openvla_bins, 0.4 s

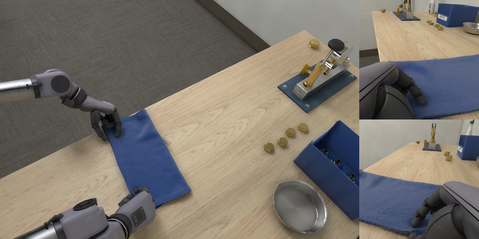R -127 212 746, -28 4 96, 89 -36 28, 0, tips 16 36 123, 21 59 124, 5 44 69, -11 40 60, -27 38 56. L -217 49 845, 17 92 35, -86 31 -41, 12, tips 15 -28 124, 22 -65 126, 5 -44 75, -11 -40 66, -27 -38 59. Base. Camera 757, 10 -57 -82

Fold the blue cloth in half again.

130 125 127 107 99 145 0 129 131 127 128 125 127 128 128 127 128 130 127 128 129 127 130 127 129 124 120 132 9 128 124 128 127 134 127 128 128 128 128 128 128 128 128 128 128 128 128
